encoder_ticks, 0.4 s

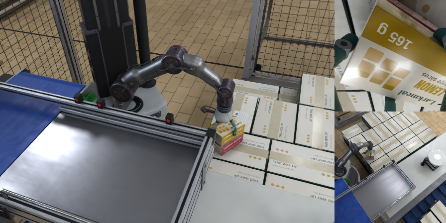R joints -48 47 78 55 -56, 359 328 506, 0 0 -100, -24 97 0, 92, tips 0 -46 124, 50 29 124, -47 27 124. Torso joints 205. Camera 1161 -248 1480, -70 28 -66, 41 91 -4
1507,2580,2931,2677,1407,92,0,-46,124,50,29,124,-47,27,124,205

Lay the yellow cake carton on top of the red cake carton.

1506,2591,2938,2659,1408,76,0,-38,124,25,21,125,-23,20,124,205
